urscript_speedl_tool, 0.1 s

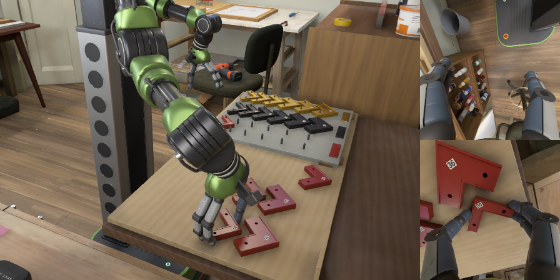R 44 496 559, 0 100 0, -72 0 -69, 68, tips 0 -42 146, 12 41 147, -12 45 147. L -5 502 1380, 19 96 -19, -76 27 59, 126, tips 0 75 145, 12 -74 147, -12 -74 147. Base. Camera 1420, 2 48 88, 100 -3 0

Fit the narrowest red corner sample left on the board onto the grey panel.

speedl(in_tool([-0.037, -0.049, -0.107, 0.00, 0.00, 0.00]), a=5) # right
rq_move(149) # right
set_thumb([0.000, 0.000, 0.000]) # right
set_index([0.000, 0.000, 0.000]) # right
set_middle([0.000, 0.000, 0.000]) # right
speedl(in_tool([0.000, 0.000, 0.000, 0.00, 0.00, 0.00]), a=5) # left
rq_move(0) # left
set_thumb([0.000, 0.000, 0.000]) # left
set_index([0.000, 0.000, 0.000]) # left
set_middle([0.000, 0.000, 0.000]) # left
set_base([0.000, 0.000, 0.00])
